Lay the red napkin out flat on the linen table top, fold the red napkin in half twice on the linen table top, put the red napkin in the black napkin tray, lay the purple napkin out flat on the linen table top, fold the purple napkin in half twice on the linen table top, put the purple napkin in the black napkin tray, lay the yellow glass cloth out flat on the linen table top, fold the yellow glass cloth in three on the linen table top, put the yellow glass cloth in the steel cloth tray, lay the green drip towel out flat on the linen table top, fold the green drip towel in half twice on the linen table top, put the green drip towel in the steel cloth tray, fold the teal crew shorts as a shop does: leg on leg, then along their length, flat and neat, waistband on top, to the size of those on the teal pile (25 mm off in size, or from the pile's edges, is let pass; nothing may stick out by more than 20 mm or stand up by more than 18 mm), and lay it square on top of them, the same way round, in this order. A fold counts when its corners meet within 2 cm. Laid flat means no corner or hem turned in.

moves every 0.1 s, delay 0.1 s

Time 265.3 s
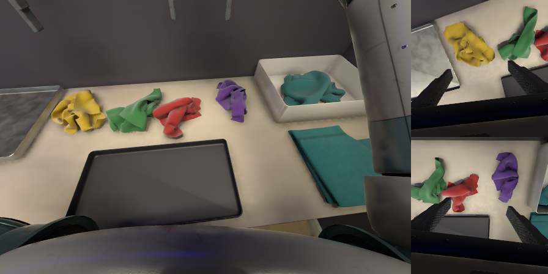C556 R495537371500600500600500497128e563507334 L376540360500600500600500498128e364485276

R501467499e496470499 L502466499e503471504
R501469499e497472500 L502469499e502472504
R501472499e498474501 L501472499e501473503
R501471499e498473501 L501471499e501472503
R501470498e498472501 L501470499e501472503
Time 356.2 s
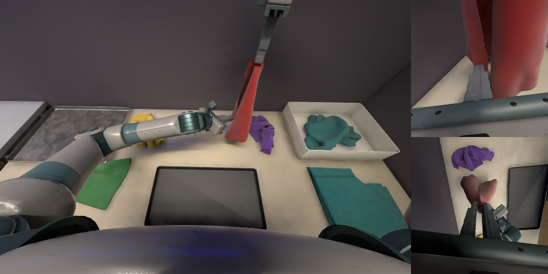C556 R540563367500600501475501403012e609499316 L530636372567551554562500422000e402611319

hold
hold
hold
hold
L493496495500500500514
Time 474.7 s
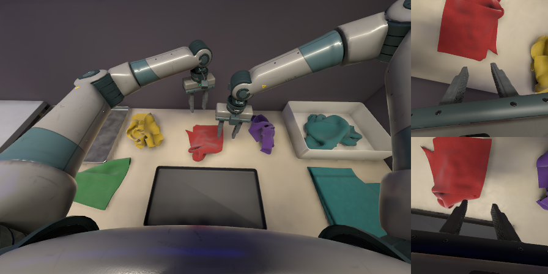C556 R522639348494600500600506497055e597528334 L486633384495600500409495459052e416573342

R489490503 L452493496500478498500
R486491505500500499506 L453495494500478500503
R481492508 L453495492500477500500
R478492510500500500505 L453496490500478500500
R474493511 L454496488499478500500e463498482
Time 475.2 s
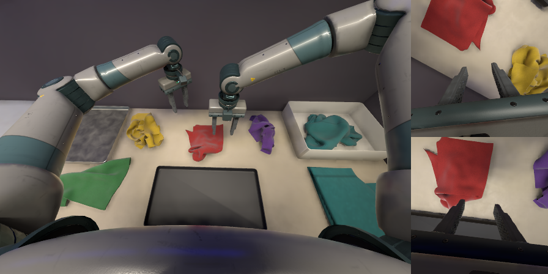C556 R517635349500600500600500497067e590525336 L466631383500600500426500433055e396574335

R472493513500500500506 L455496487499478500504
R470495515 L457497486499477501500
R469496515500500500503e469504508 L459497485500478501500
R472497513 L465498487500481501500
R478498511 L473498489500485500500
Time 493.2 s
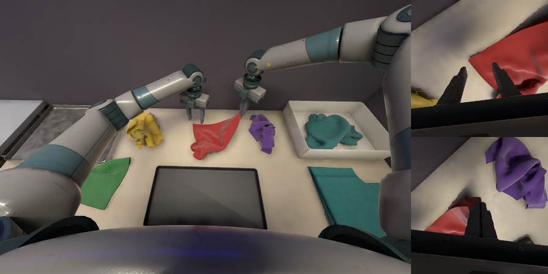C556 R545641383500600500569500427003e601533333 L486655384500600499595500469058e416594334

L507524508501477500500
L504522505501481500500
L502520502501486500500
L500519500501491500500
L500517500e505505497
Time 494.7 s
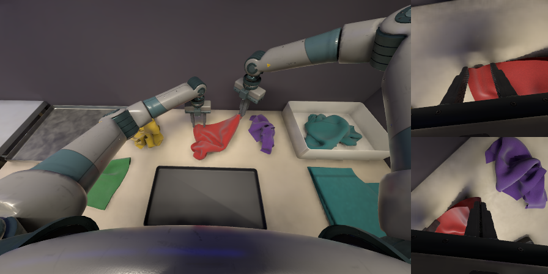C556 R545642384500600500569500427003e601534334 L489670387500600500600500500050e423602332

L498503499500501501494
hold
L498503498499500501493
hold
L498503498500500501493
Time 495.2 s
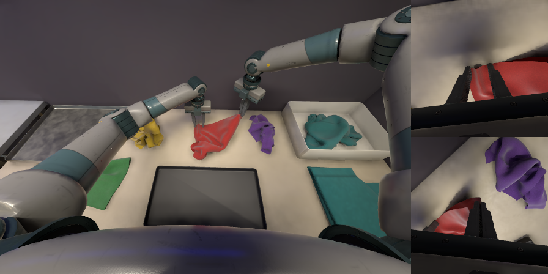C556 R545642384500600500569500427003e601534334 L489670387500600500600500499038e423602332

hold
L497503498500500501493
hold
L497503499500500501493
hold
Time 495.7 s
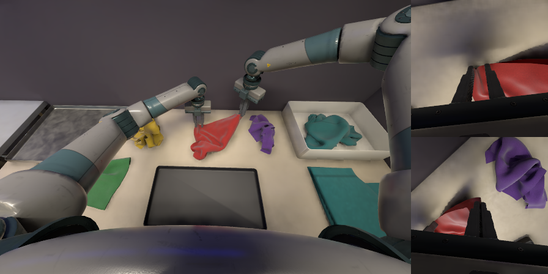C556 R545642384500600500569500427003e601534334 L489670387500600500600500499019e423602332

L498503499500500501492
hold
L498503498500500501496
hold
hold
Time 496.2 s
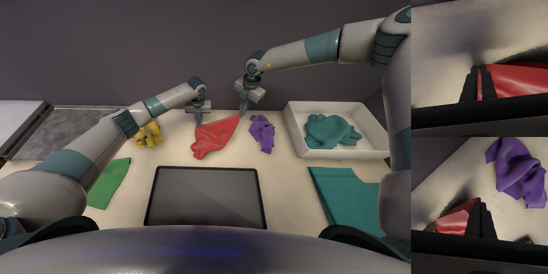C556 R545642384500600500569500427003e601534334 L489670387500600500600500499008e424602332

hold
hold
hold
L498503498499500500500
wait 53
L499500498
L499496498
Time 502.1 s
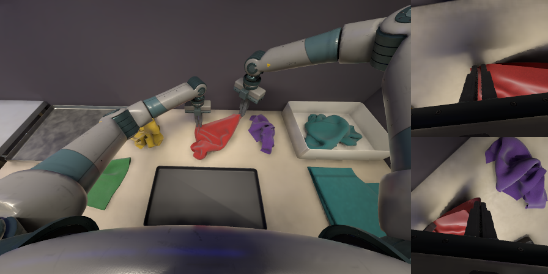C556 R545642384500600500569500427003e601534333 L489670387500600500600500499008e423602332

L499489498
L499483499500500500495
L499478499
L499477499
L499480499
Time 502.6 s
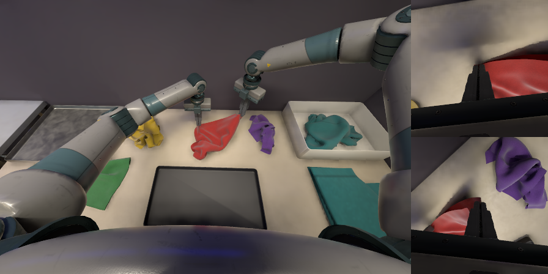C556 R545642383500600500569500427003e601533333 L489665387500600499600500499002e423600333

L500484500
hold
L500495499
hold
hold
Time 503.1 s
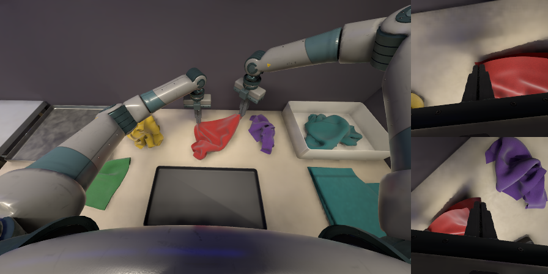C556 R545642383500600500569500427003e601533333 L489661387500600499600500499002e422598334

hold
R498495498500497501500 L497489498
R496490498500494501500 L494478498
R493481497500490500500 L490462496
R490474496500487500500 L486450494e485477507
R488469494500485500500 L484441491e480467510
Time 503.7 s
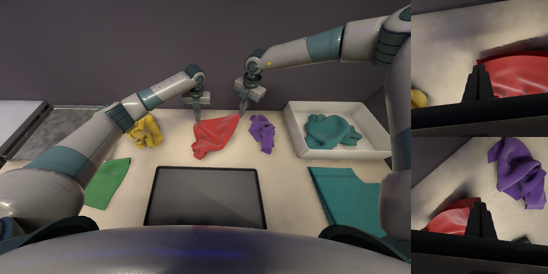C556 R544640383499600500573500431003e601532333 L487655387500600500600500499002e420596334

R487466493500484500500 L484438489e476453512
R489464491500483500500 L485438487e474441513
R490460490500483500500 L486438485e475437511
R491457488500483500500 L487438483e476437508
R491454486500483500500 L487438481499500500500e479438505
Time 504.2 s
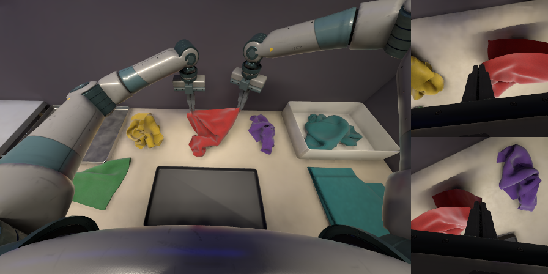C556 R540626381500600500586501450003e602525331 L481631383500600500600500499002e410577339

R492450483500484500500 L488438479e481442502
R492447480500485500500e502484494 L489439478e483442499
R493445476499485499500e504474488 L489440476e484446497
R494445472499485499500 L490441474e485445494
R494444469500485500500 L491443470e486448492
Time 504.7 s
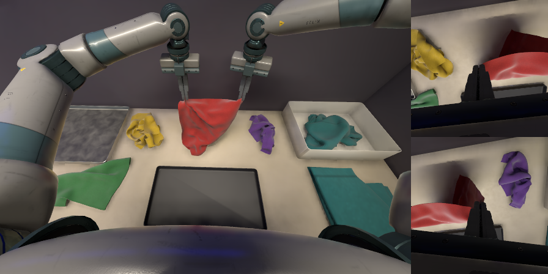C556 R536606374500600500596501471003e604515327 L477606375500600500600500499002e401553339

R494446464499485500500 L492446466
R495449459499484500500 L494450460e488456489
R496455454499485500500 L496456454e488457487
R498463449499489500500e512477479 L497463449
R499470444 L497470443
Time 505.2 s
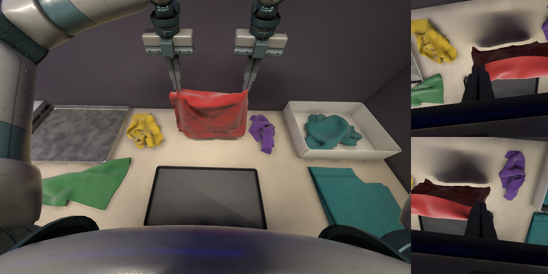C556 R534582358500600501600500494003e609500316 L474583359500600501600500499002e393529333

R499478440 L497477440
R499484440e511483480 L497483440
R499490447 L498488447
R499493457 L499493457
R499497473 L500497473
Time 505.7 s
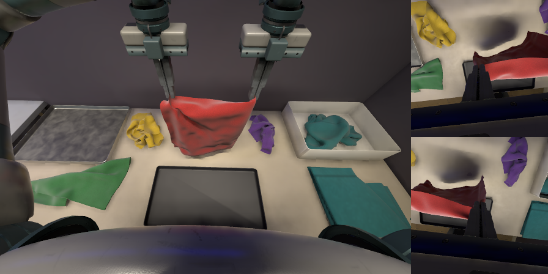C556 R534575337500600501600500498003e613494309 L473575338500600501600500499002e390523331

R499499486 L500499486
hold
hold
hold
hold
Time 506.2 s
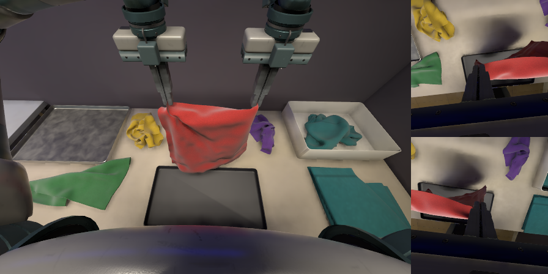C556 R534574330500600499600500497003e614493308 L472574332500600499600500499002e389522330

hold
hold
L501499499
hold
L501499498
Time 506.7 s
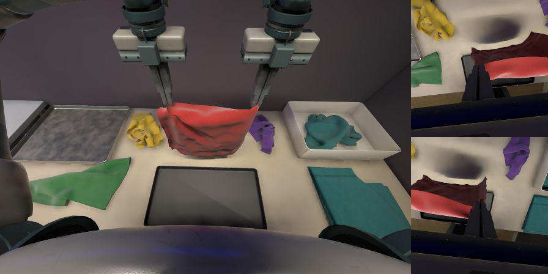C556 R534574330500600500600500497003e614493308 L473574332500600500600500499002e389522330

hold
R500499499501500500500
hold
hold
hold
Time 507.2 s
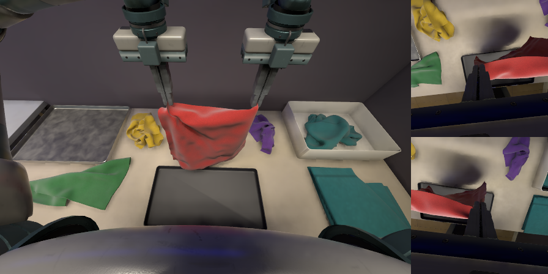C556 R534574330500600500600500497003e614493308 L473574331500600500600500499002e390522330

R500499501500504500500 L500499502
R500499504501508501500 L500499505501500500500
R500499508501514501500 L500499508502500500500
R500498511502519502500e498496498 L500499511503500500500
R500498514502522502500 L500499513503500500500
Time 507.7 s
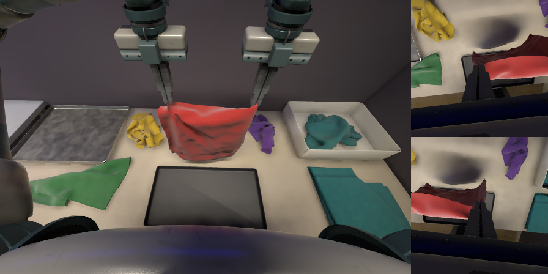C556 R534574332499600501599501490003e615492307 L473574333500600500600500499002e390522330

R500498515503523502500 L500499515503500500500
R500499515503523502500 L500499515503501500500
R500498516503524502500e496495498 L500499515503501500500
R500498516502524502500 L500499515503500500500
R501498516502524502500 L500499515503500500500
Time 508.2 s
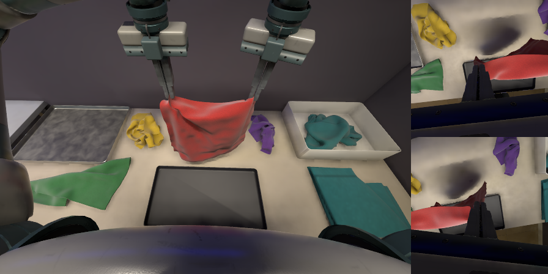C556 R534574338497600504591504459003e614490306 L473574339500600504600500499002e390523330

R501498515503523502500 L500499515503500500500
R501498516503523502500e494494499 L500499515503500500500
R500498516503523502500 L500498516504500500500
R500498515502524502500 L500498516
R500498516503524502500 L499499516503501500500
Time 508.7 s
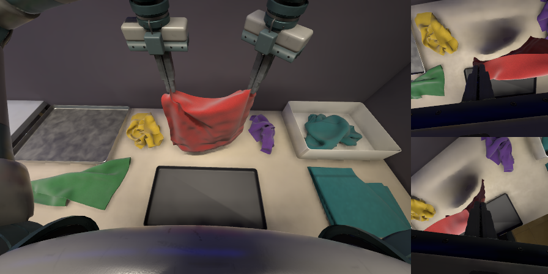C556 R534574346497600509570509429003e611487305 L473574347500600508600500499002e391523331

R501498516503524502500 L499499516503501500500
R501499516503523502500e491494501 L499499516503501500500
R501499516503523502500 L500498516504500500500
R501499517503524502500 L500498517
R501498517503524502500 L500498517503500500500
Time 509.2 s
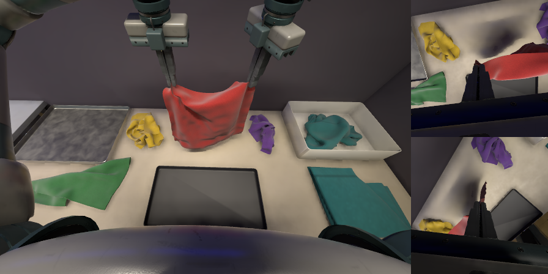C556 R534573352497599513544513411003e609485305 L472574353500599512600500498002e391524331

R502498517502524502500e489494502 L500499517503500500500
R502498517502523503500 L500499517503500500500
R502499516502523502500 L500499517503500500500e502500501
R501499516503523502500 L500499517504501500500
R501499516503523504500 L501498517504501499500
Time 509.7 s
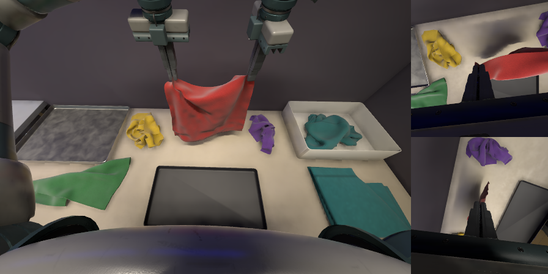C556 R535573360499599516512516402003e605482305 L473574361500599515600501498002e392524332

R500498517504523506500e498503505 L501498518505500499500
R500498517504523507500e504509507 L501499518505500500500
R501500517505522507500 L501499518505500500500
R501500518505522508500 L501499519505500500500
R500499518505522508500 L500499519505500500500
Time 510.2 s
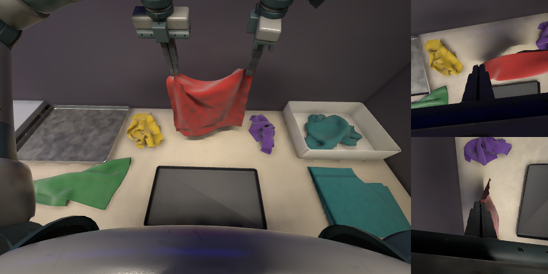C556 R535573367498598521478520404003e604483306 L473573369500598521600500497002e393524332

R500498518504522508500 L499499519505500500500
R500498518504522508500e500506506 L500499519505500500500
R500499518504522508500e502510508 L500499519505500500500
R500499518505522508500 L501499519505500500500
R501499518505522507500 L501499519505500500500
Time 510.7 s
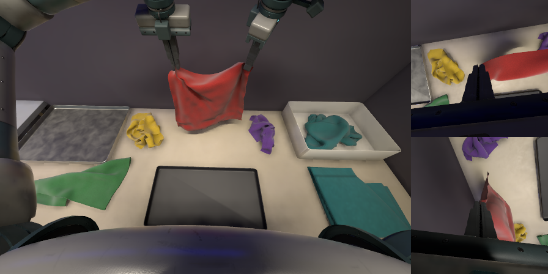C556 R535573375495596528447521418003e604484307 L473573377500596528600500497002e394525333

R501499518505522507500 L501499519506500499500
R500499518504522507500e497507508 L501499519506500499500
R500499518504522508500e500513511 L500499520506500499500
R500499519504522508500 L500499520505500500500
R501499519505522508500 L501499521505500500500
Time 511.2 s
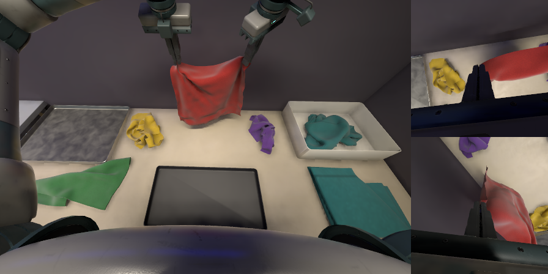C556 R535573383495594535422518440003e604486309 L473573386501594535600500497002e394526333

R501499519505522508500 L501498520505500500500
R501499518505522508500e494507510 L500498520505500500500
R502498518504523508500e497512512 L499498520505500500500
R502498519504523507500 L500499521505500500500
R503499520504522507500 L501500521505500500500
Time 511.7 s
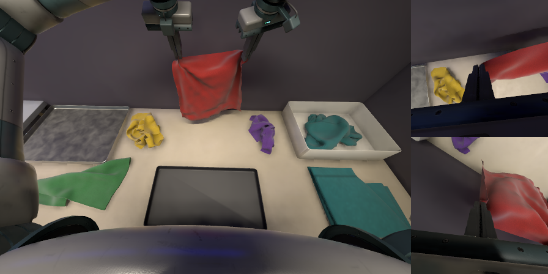C556 R535573391496591542406511468003e602488312 L473573395501591541600500497002e396527334

R502499519505521507500 L501500520505500500500
R501499515504518506500 L500499517505500500500e504501502
R501498511504515505500 L500498513
R501498506 L500498507503500500500
R501499503501505502500
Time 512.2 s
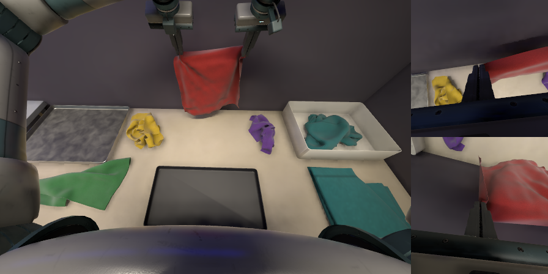C556 R536573399501588547400502497003e599489314 L473574403501589546600500497002e397528335

hold
hold
L500499499
hold
hold
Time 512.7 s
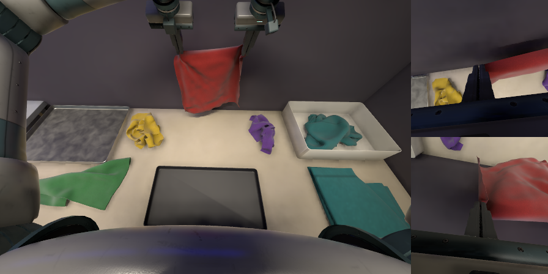C556 R536573400501588547400501501003e598489315 L473573404501588547600500498002e397528335

R501503505502500500500 L500499507501500500500
R501509513504500500500e500516512 L500500515502500500500
R502519521507500499500e503527518 L500504524504500500500
R502529524509500499500 L500510527506500500500
R502537514 L499520517506500500500
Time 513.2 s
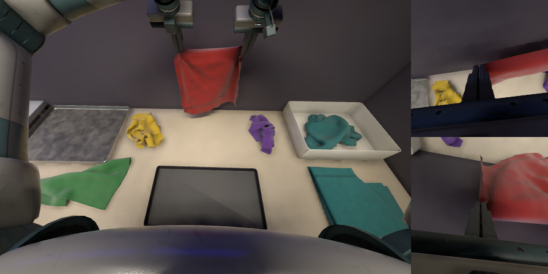C556 R537576404501587550400501501003e599493318 L473574408501587549600500498002e399529336

R501540499503500500500e509532516 L499529501
R500540484500500501500 L499536485
R500539476498500501500 L499540476
R500539472496500500500 L500541472501500500500
R500540471495500500500 L499541471502500500500e488522497
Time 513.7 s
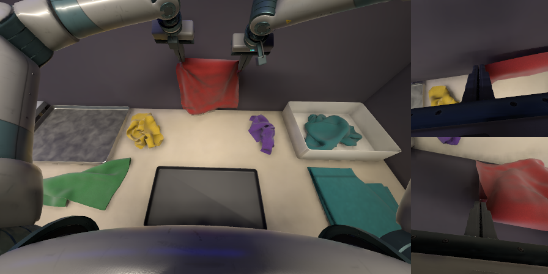C556 R537592404501584554400501501003e602504323 L473586409501584553600500498002e396536336

R499540470495500500500 L498540469502500499500
R499539468495501500500 L498538467503500499500
R499537466495501500500e501515507 L498537465
R499536465495500500500e504522508 L499535464503500500500
R499536465495500500500e508530508 L499535464
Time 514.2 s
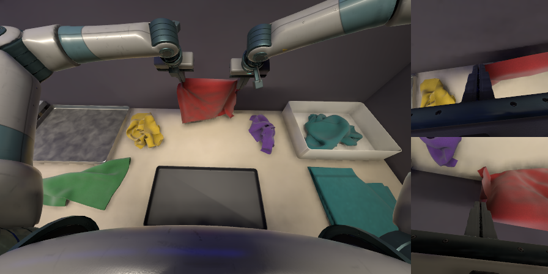C556 R537608392502588548400501501003e604511325 L473602397502582557600500498002e390545334

R499536465495500500500 L499535464503500500500
R499535466495500501500 L499534464503500500500
R500534466495500500500 L498534464503500500500
R499534465494500500500 L498534464503500500500e498525497
R499534465494500500500 L498535465
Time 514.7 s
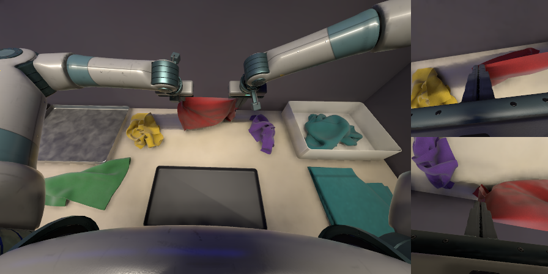C556 R536623378501591542400501501003e607521328 L472617382502580560600500497002e387555333

R500535466494501500500 L499536466503500500500
R500535467493501500500e498521506 L500537467504500500500
R501534468493501500500 L500537467504500500500e504534497
R500533467492500500500e502528504 L499537467504500500500
R500532467492500500500e507536503 L498536467504500500500
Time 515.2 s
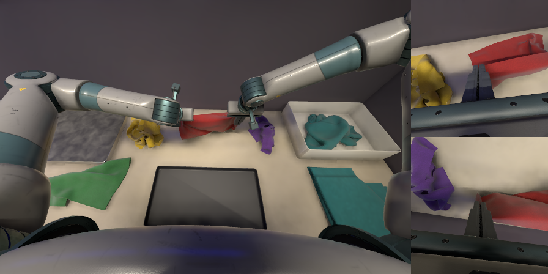C556 R536638364501594534400501501003e606530330 L472633369502577564600500497002e387568331

R500533467492500501500 L498537466505500500500
R500533467492500501500 L499537466505500500500
R500533467492500500500 L499537466505500500500e508539491
R500534466491500500500 L498535465505500500500
R499534465490500500500e494525504 L497534465506500500500
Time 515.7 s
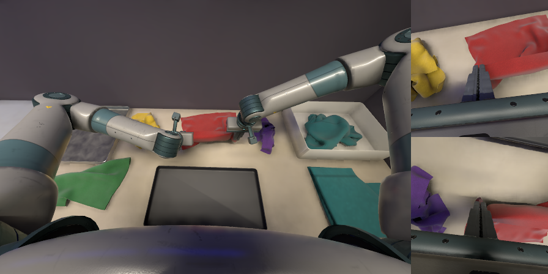C556 R536652351501597523400500501003e608543331 L471648356502573569600500497002e389583329

R499535463488501500500 L498532463506500500500
R499534463486501500500 L499530463507500500500e512540486
R499530467487501501500 L499525467506500500500
R500523474490500501500e500522499 L499519474505500501500
R500514484494500500500 L499511483
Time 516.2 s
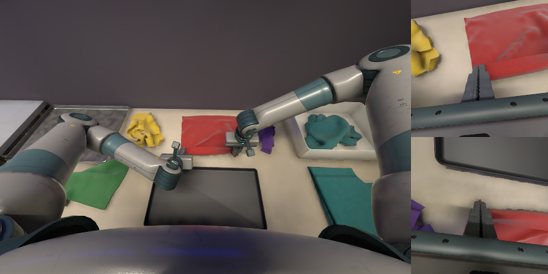C556 R536666337501600506400501501003e607553333 L471661341502566575600500497002e393600323

R500506492497500500500 L500505491502499500500
hold
hold
hold
R501500499500500500514 L499499499500500501514
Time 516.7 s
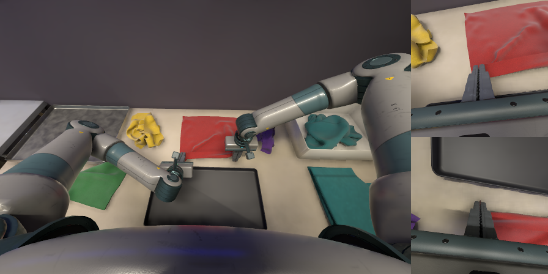C556 R535670333500600501400500501003e607557332 L471664337502564577600500498002e395605321

R502500499500500500506 L499499499500500500506
R502500499500500500503 L499499499500500500504
R503499499 L498499499
R505499499500500500515 L497499498500500500512
R506500499 L496498498
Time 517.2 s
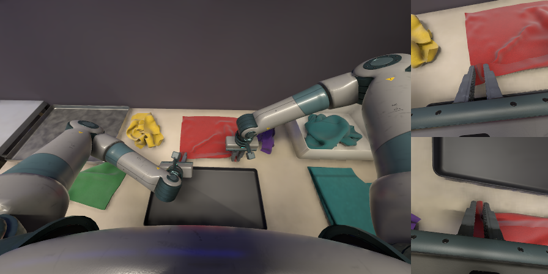C556 R536670333500600501400500501017e607557332 L470664337502564577600500498019e395604321

R507500499500500500514 L497498497500500500513
R507500499 L497498498
R507500498500500500506 L497499498500500500506
R506500499 L497499498
R504500499 L497499498
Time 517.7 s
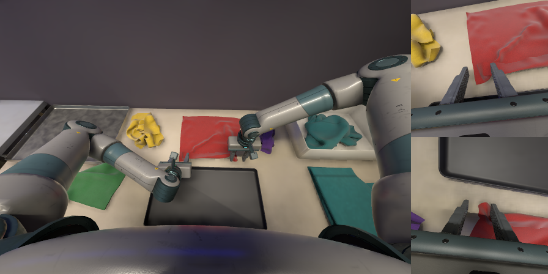C556 R539670333500600501400500501050e610557331 L469664337502564577600500498050e393604320

hold
hold
R501500499
hold
hold
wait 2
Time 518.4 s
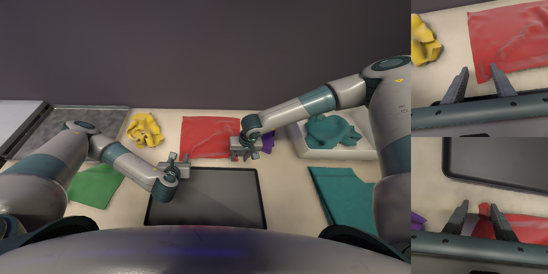C556 R540670333500600501400500501050e611557330 L468664337502564577600500498050e392604320

L500499500
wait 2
R500494499 L500493500497500500500e498489505
R500487499 L499486501493500500500
R500476499 L498476504488500501500
R500469498500500500504 L497470504483500501500e486458515
R499466499500497500500 L497467506481502502500
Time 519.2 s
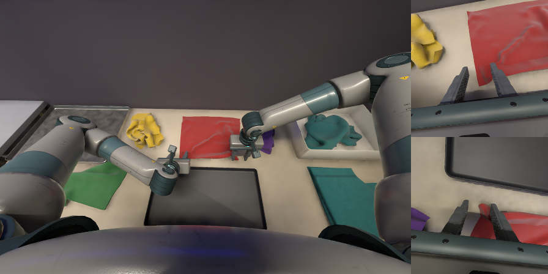C556 R540666333500600501400500501050e612555330 L468660338501571571600500498050e391600322

R499467499500493500503 L498468506481505502505
R500469501500487499500 L498472507483508503500
R500471501500482499500 L498474508486511504500
R500472503500479500500e499474498 L498476508488513505500
R501473505499477500503 L499476509488515505500
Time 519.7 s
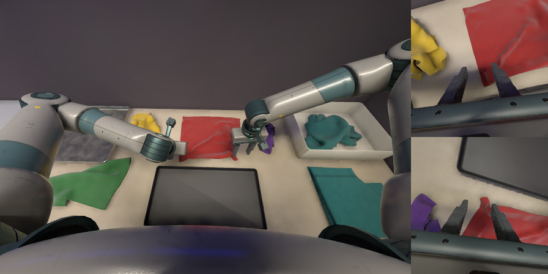C556 R540653334500600501401500485053e613545329 L467648341504586551599503488055e384580327

R501473506499477500500 L499477509488515505500e487455502
R501473508500477500500 L499477510489515505503
R501474510500477500500 L499479510489514505500
R502476512500477500504 L498480511489514505500
R502478514500476500500 L498482511489514505500
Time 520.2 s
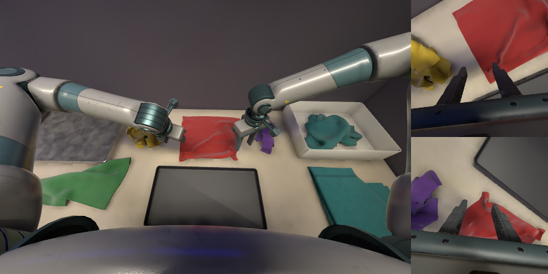C556 R540642337500600501411500454060e614534327 L466639345506593536594507466058e379562328

R502479515500476500500 L498483512489515504503
R502480516500477499500e498486498 L498484512489515504500
R503481517500477499503 L498485512489515505500
R503482520500477500500e497492499 L498487512489515505500e508479506
R503484520500477500500 L499489512489515505504
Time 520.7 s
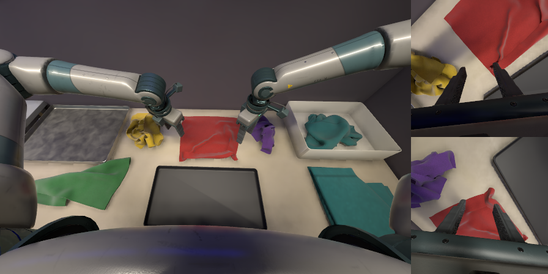C556 R541634344501600500432501427063e615528326 L465632350505598519584506446061e379551328

R503487522500477500500 L499491513489514505500
R502489522500477500503 L499493513489514505500
R502492520500480500500e496498502 L499495511490512504500
R502495515500484500500 L499497508493510503500
R501497509 L499498505496506502500
